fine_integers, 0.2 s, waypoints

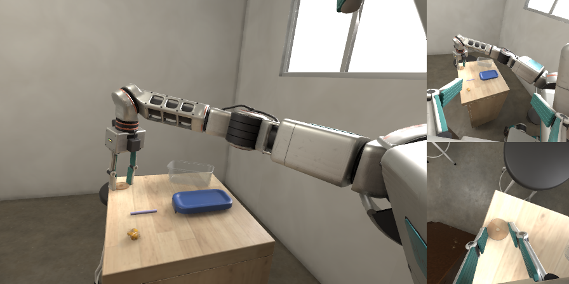R 854 -333 20, 14 -3 -99, -23 -97 0, 49. L 409 20 420, 25 -83 -50, -96 -27 -2, 144. Camera 339 196 355, 36 -90 -25, -91 -40 10
85418,-33272,2016,30972,-3532,2241,4934,40863,1954,41959,18281,-13988,10801,14400

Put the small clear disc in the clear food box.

85428,-33273,1624,30985,-3527,2202,4305,40922,1914,41986,18282,-13995,10801,14400
